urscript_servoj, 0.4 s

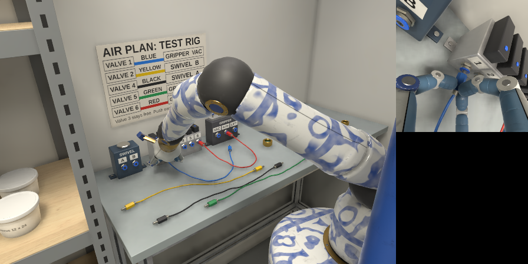R joints -69 53 -47 98 5 7 111, 635 273 49, 73 -6 -69, 23 -92 32, 8, tips 0 -16 133, 4 2 126, -14 8 133. Torso joints 519. Base. Camera -225 462 532, 85 -32 -41, -37 -93 -5
servoj([-1.2033, 0.9169, -0.8166, 1.7144, 0.0818, 0.1144, 1.9372])
rq_move(240)
set_thumb([0.000, -0.016, 0.133])
set_index([0.004, 0.002, 0.126])
set_middle([-0.014, 0.008, 0.133])
set_torso([0.519])
set_base([0.000, 0.000, 0.0000])

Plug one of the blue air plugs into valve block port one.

servoj([-1.2025, 0.9211, -0.8174, 1.7099, 0.0831, 0.1155, 1.9392])
rq_move(226)
set_thumb([0.000, -0.019, 0.133])
set_index([0.008, 0.004, 0.127])
set_middle([-0.017, 0.010, 0.133])
set_base([0.000, 0.000, 0.0005])
